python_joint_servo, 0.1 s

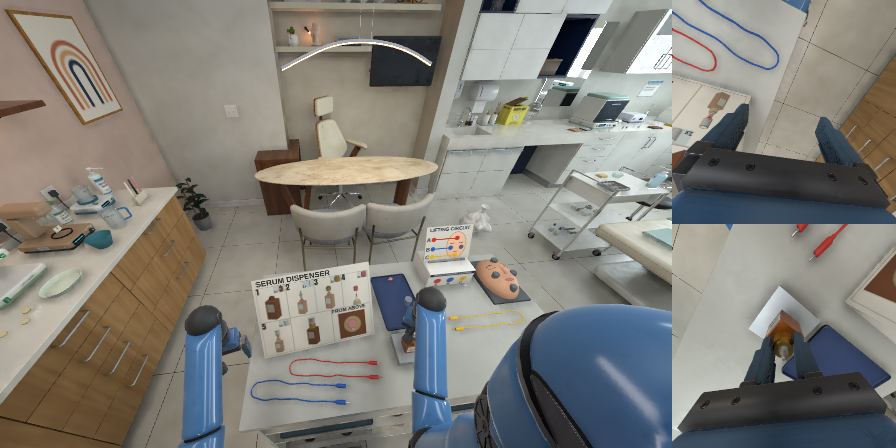R joints 31 -3 113 0 -110 21, 362 -386 114, 1 0 -100, 78 62 0, 28. L joints -3 8 106 0 -114 3, 470 197 144, 0 0 -100, 0 100 0, 94. Torso joints 843. Base. Camera 111 -26 900, 74 -24 -63, -31 -95 0
right.servo_j([0.542, -0.055, 1.975, 0.000, -1.914, 0.359])
right.gripper.move(0.028)
left.servo_j([-0.047, 0.135, 1.852, 0.000, -1.988, 0.047])
left.gripper.move(0.094)
torso.move(0.843)
base.move(0.000, 0.000, 0.000)

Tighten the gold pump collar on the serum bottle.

right.servo_j([0.541, -0.055, 1.972, -0.002, -1.910, 0.647])
right.gripper.move(0.022)
base.move(0.000, 0.000, 0.001)
